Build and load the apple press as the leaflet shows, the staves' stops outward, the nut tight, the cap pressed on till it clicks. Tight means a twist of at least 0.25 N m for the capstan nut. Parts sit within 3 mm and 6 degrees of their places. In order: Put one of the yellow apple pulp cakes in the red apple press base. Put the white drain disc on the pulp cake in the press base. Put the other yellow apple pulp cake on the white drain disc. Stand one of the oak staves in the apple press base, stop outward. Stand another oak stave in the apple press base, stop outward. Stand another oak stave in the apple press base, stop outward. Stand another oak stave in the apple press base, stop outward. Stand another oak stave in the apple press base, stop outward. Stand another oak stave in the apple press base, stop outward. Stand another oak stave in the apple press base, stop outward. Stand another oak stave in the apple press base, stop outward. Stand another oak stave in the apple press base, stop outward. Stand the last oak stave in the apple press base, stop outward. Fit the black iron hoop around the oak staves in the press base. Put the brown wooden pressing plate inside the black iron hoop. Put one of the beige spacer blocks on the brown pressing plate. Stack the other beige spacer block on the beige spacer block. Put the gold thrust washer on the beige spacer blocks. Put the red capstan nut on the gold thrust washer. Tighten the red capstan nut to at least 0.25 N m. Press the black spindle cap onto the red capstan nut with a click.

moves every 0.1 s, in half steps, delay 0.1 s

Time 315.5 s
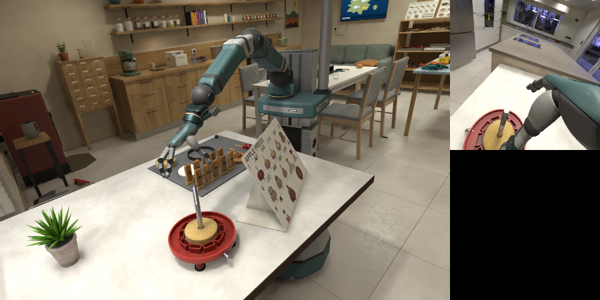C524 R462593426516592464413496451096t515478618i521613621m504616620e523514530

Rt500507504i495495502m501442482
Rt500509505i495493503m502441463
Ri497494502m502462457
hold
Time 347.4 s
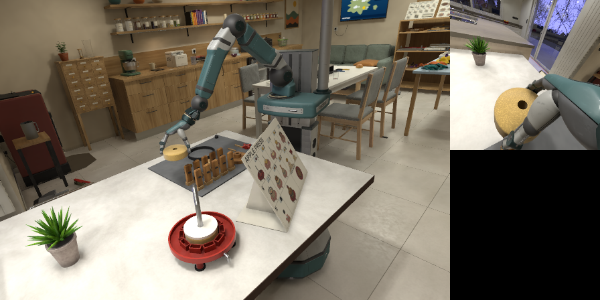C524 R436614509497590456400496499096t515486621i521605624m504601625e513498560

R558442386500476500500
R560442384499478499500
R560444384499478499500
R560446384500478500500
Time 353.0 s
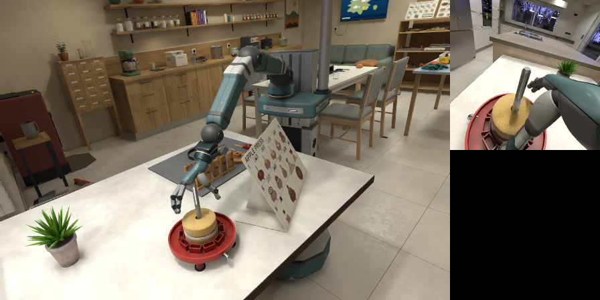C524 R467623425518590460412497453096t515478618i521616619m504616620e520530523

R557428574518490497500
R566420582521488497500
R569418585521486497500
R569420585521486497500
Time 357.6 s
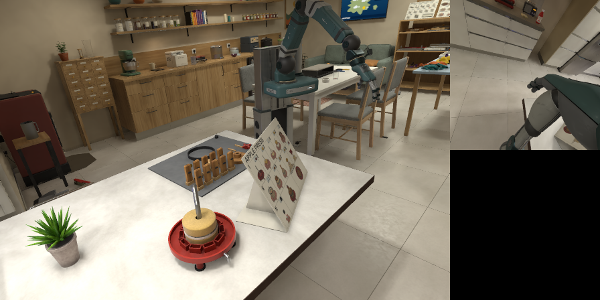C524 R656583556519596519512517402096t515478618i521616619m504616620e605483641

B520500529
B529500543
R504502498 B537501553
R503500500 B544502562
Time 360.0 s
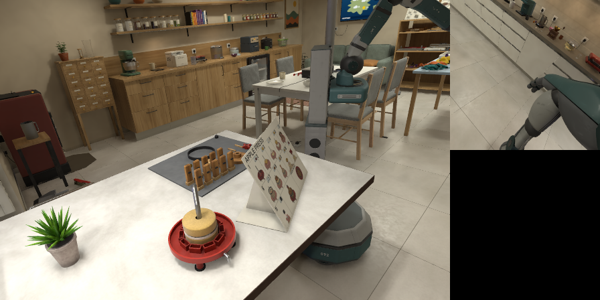C524 R798583586499596527579517442096t515478618i521616619m504616620e701483607

B523501467
R500500497 B527500458
B531500449
B536499443
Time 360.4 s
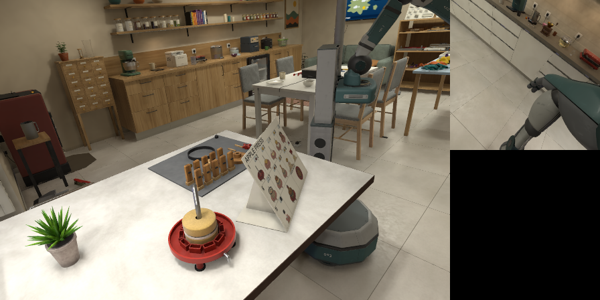C524 R804583571501596527575517436096t515478618i521616619m504616620e707483601

B540498436
R500500497 B544497430
B548497428
B552496425
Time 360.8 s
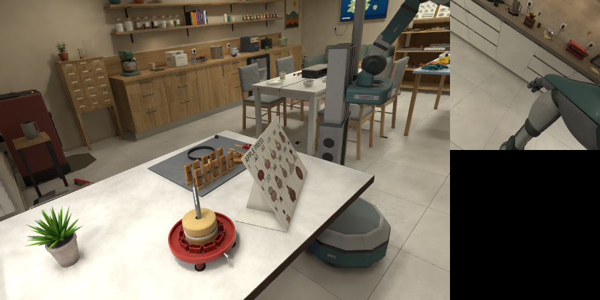C524 R809583540505596526563517425096t515478618i521616619m504616620e718483586

B554495421
R500502497500502500500 B558494417
B560494417
B562494416
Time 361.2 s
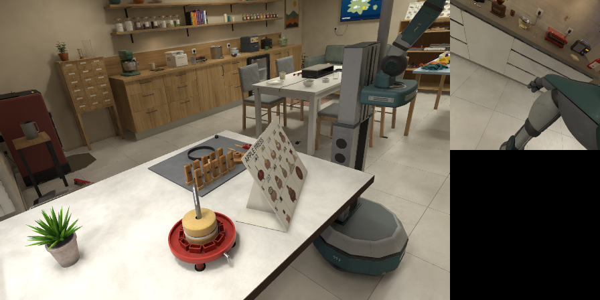C524 R808583497511596524545517412096t515478618i521616619m504616620e729483563

R500500500500500500500 B564493414
R499498499 B566493413
B567493414
R499500499 B567493415
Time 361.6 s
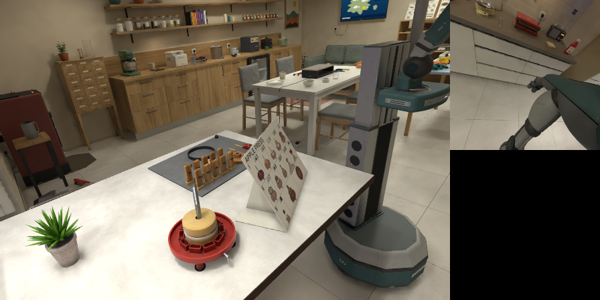C524 R792583443517596521518517403096t515478618i521616619m504616620e735483525

B567493414
B568493415
B567493416
B567493417
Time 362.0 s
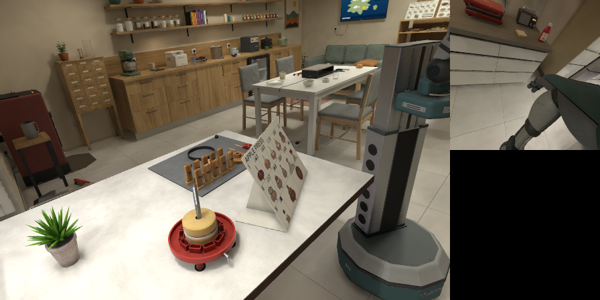C524 R769583404522596516496517402096t515478618i521616619m504616620e733483500

B565494419
B563494422
B561494423
B559494426
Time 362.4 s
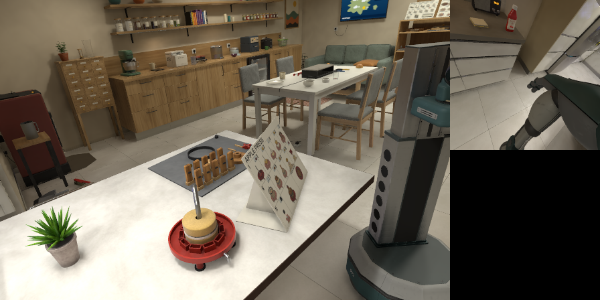C524 R735583368525596510471517406096t515478618i521616619m504616620e724483470

B557495430
B554495435
B550496439
B547496444
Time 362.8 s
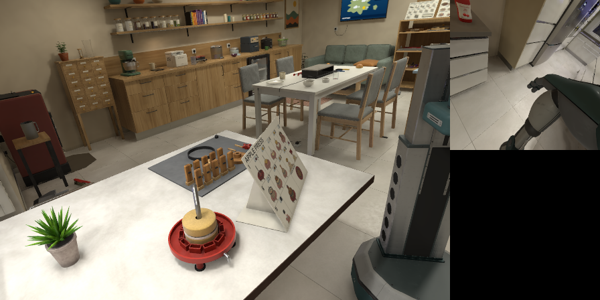C524 R698583345527596504451517414096t515478618i521616619m504616620e709483446

B543497450
R501500501 B540498455
B536498461
B531498465
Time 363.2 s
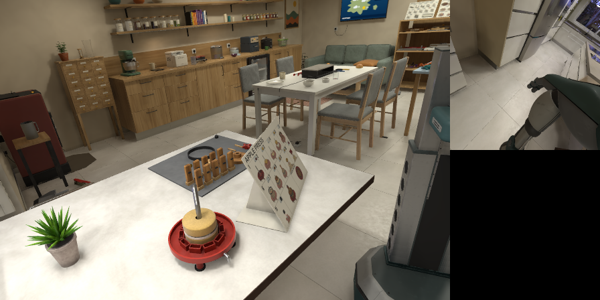C524 R664584332527596500437517425096t515478618i521616619m504616620e692483428

R500498503 B527499471
B522499479
B517499484
R503498500 B512500488
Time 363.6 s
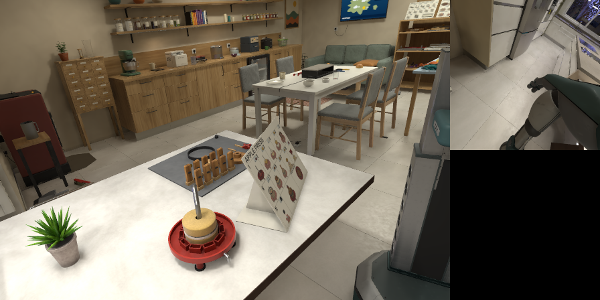C524 R649583328527596497431517430096t515478618i521616619m504616620e684483422

R501498501 B508500493
hold
hold
hold
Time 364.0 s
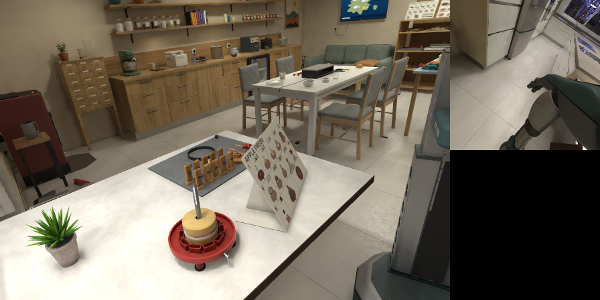C524 R646583326527596497430517431096t515478618i521616619m504616620e682483419

hold
hold
hold
hold
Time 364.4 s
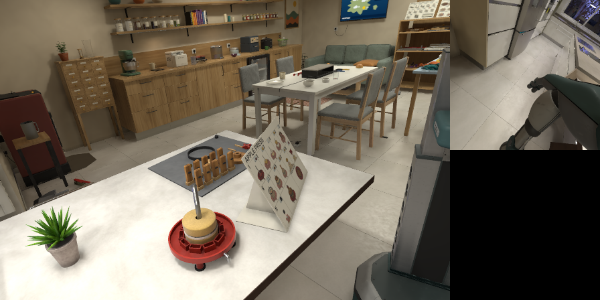C524 R645583326527596497430517431096t515478618i521616619m504616620e682483419

hold
hold
hold
B501500498
B506500493
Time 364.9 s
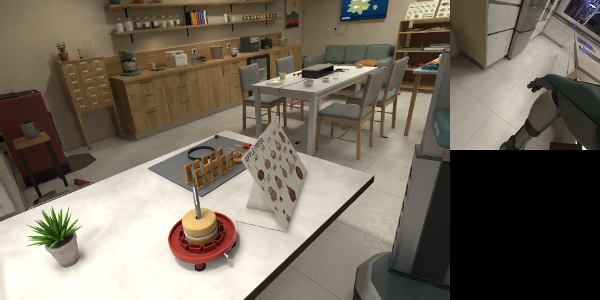C524 R645583326527596497430517431096t515478618i521616619m504616620e682483419

B512500485
B518500479
R497502497 B524500472
B531499465
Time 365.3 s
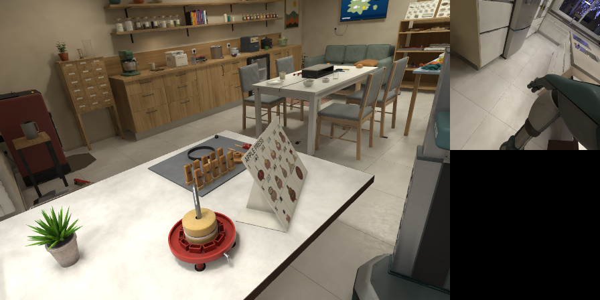C524 R634583325527596495426517435096t515478618i521616619m504616620e677483417

R497500500 B537499457
B542499451
B546498444
R499500501 B551497435
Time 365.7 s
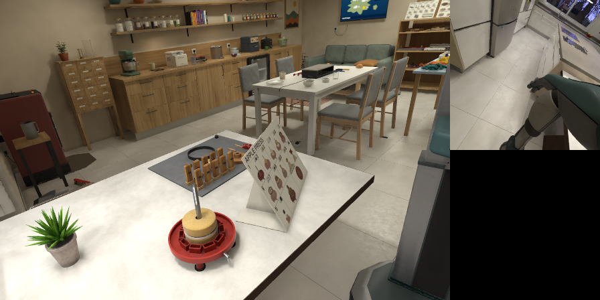C524 R602583323525596491416517448096t515478618i521616619m504616620e657483406

B555497430
B558496427
B561496422
B563495418
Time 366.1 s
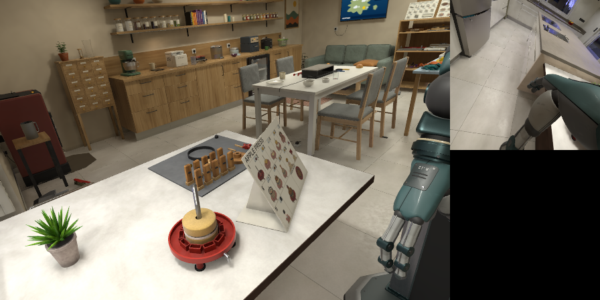C524 R558583330523596486407517468096t515478618i521616619m504616620e631483398

B564495417
B566495415
B567495416
B566495415
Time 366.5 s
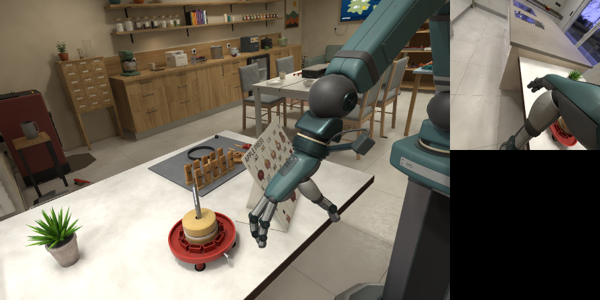C524 R518583345519596481402517488096t515478618i521616619m504616620e607483396

B565494416
B564495418
B562495423
B559495425
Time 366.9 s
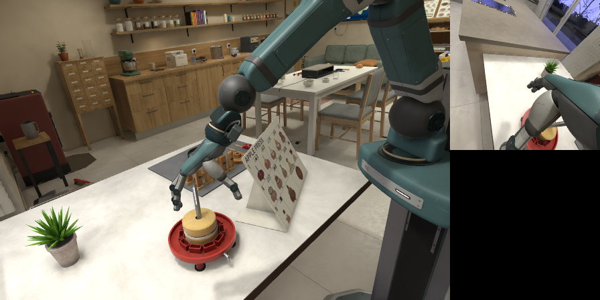C524 R477583372514596477402517513096t515478618i521616619m504616620e576483400

B556495429
B552496436
B548497442
B543497448
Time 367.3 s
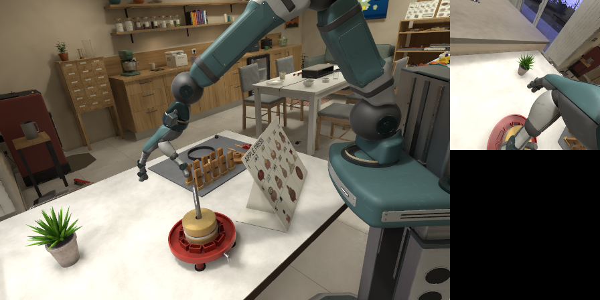C524 R448583404509596475407517533096t515478618i521616619m504616620e550483410

B538498454
B532498462
B526498470
R501498499 B520499478
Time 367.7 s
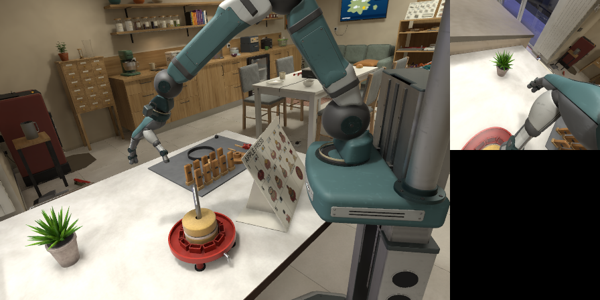C524 R433583428505596474413517546096t515478618i521616619m504616620e534483420

R501498499 B514499487
R503500497 B508499493
hold
hold
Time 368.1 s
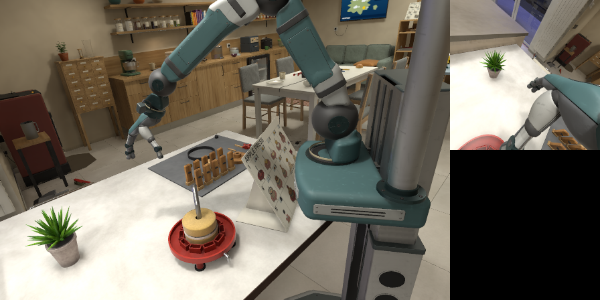C524 R429584434504596473415518549096t515478618i521616619m504616620e528483424

hold
hold
hold
hold
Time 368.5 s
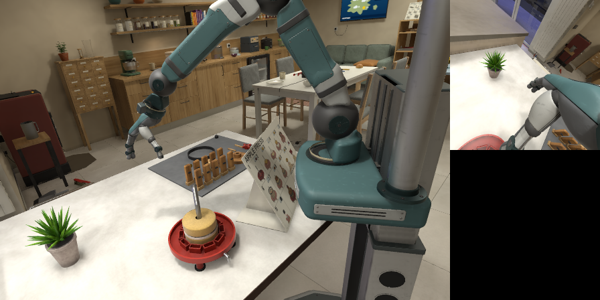C524 R429583434504596473415517549096t515478618i521616619m504616620e528483424

hold
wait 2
B500500500
Rt500502502i501497502m501499501
Rt500505504i502494504m501496503
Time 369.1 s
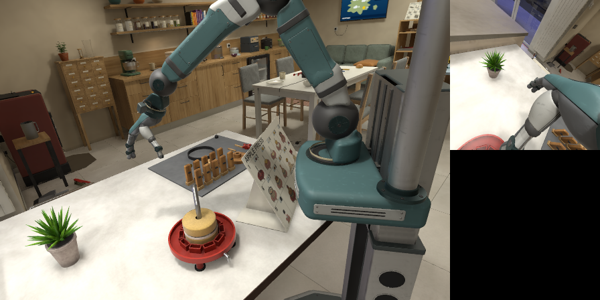C524 R429583434504596473415517549096t515478618i521615619m504616620e528483424

Rt500509505i502491505m502492504
Rm502492505
hold
hold
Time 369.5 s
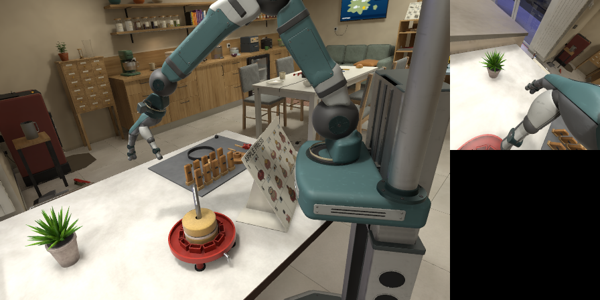C524 R429583434504596473415517549096t515485622i523608624m506609624e528483424

hold
Rm500499500
R503508500500498503500t500511501i500486501m500489499
R507524498502496507500t500516501i500485501m500487499
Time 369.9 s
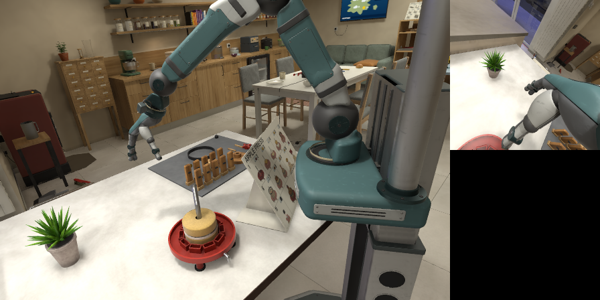C524 R429584434504596474414517549096t515490624i523603625m506604625e528483424

R512544495505494512500t500515501i500487500m500489500
R518566492508490521500t500513500i500489500m500487500
R524584491512488526500t500513500i500487500m500487500
R526594491515488529500t500513500i500487500m500488500
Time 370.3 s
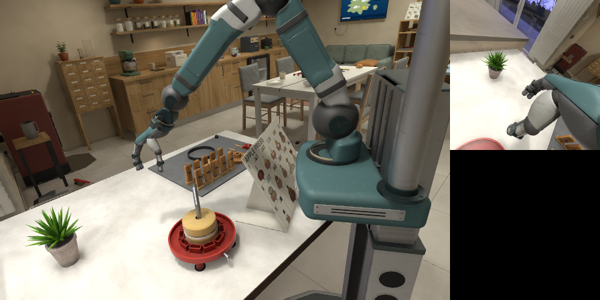C524 R432597433492598479410502544062t515509624i523584625m506587625e526485424

R524592491514488526500t500511500i500488500m500488500
R522588490511490521500t500510500i500489500m500488500
R518582492508494515500t500509500i500495500m500488500
R515574495t500502500i500496500m500495500
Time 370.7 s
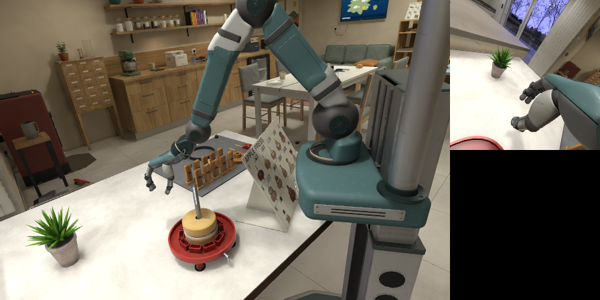C524 R436616432478597486408484536035t515522624i523570625m506572625e515492426

R512568495502498504500t500503500m500496500
R510560495m500499500
R508556497t500509498i500495499m500495499
R508552497t500503500i500498500m500499500
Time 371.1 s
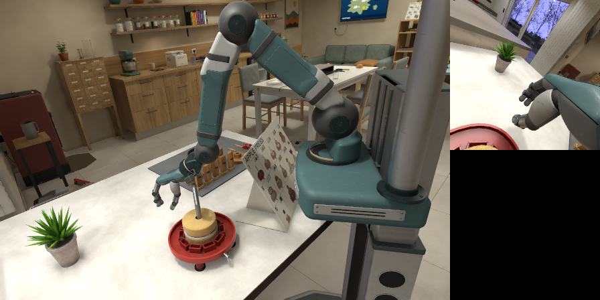C524 R439629431477596487408483535028t515525624i523568625m506568625e505500427

R508548497t499500500i501500500
R507542498t500497501m500502501
R509544508
R509528514t500499500i500501500
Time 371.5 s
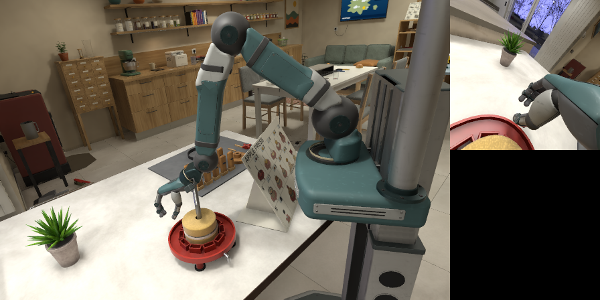C524 R439635428481597485407488536027t515526624i524568625m506568625e502503426

hold
hold
hold
R502502456
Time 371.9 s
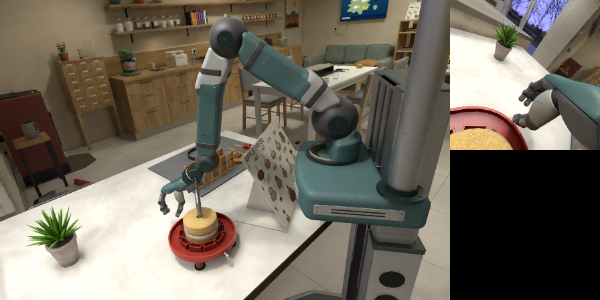C524 R440638436483598488408489538028t515525624i524568625m506568626e501506430

R500502449
hold
hold
R495500442498492514500
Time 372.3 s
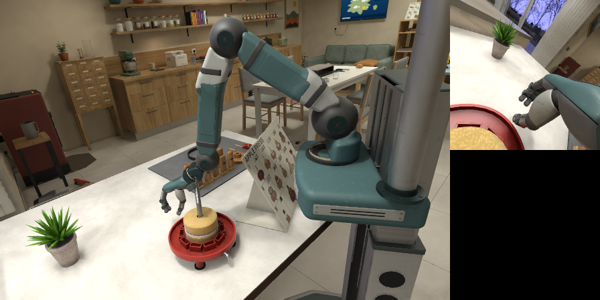C524 R441638438483598488409489539028t515525624i524569625m506568626e501506431

R494498452499492513500
R493496456498494511500
R483500450
R477504445493492507500
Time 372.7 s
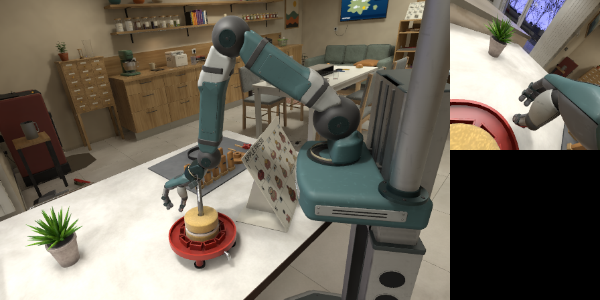C524 R442638441483598490409488540028t515525624i524569625m506568626e502505433

R480502447493494505500
R483500429493492505500
R488496438
R487494470500496503500
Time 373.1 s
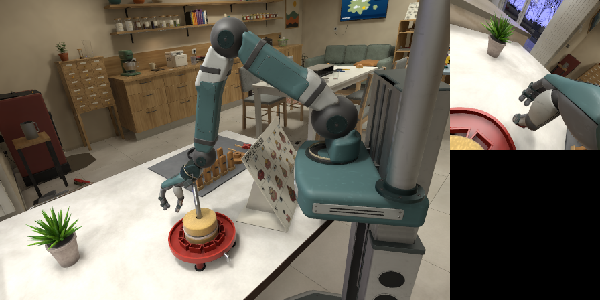C524 R439638441486598487409492541028t515525624i524569625m506568626e502506433

R481488491497500500500
R482482500494504495500
R486482498492506491500
R495488490489506485500
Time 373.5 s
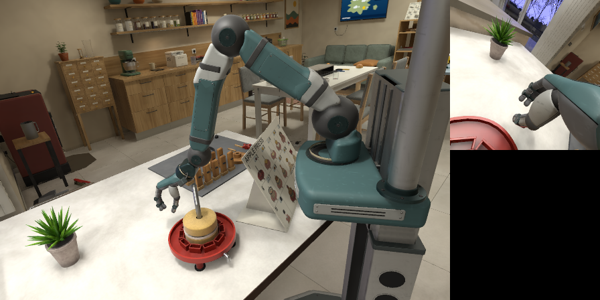C524 R436635439488598485409495542028t515525624i524569625m506568626e502505431

R506498481488508481500
R510502474488508481500
R510502474489508482500
R509508478492506485500
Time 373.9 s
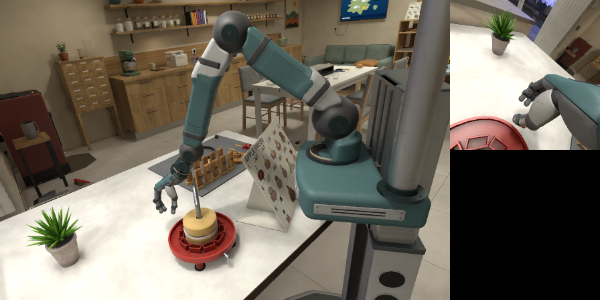C524 R438635434499597477412511547028t515525624i524569625m506568626e503503429

R508516485495504490500
R508524491
R507526495499500499500
R504516498
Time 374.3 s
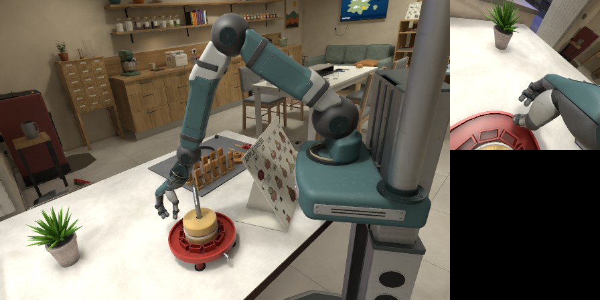C524 R439639431505596473414517548028t515525624i524569625m506568626e502504428

hold
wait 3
R500502500500500500500
R500502503
hold
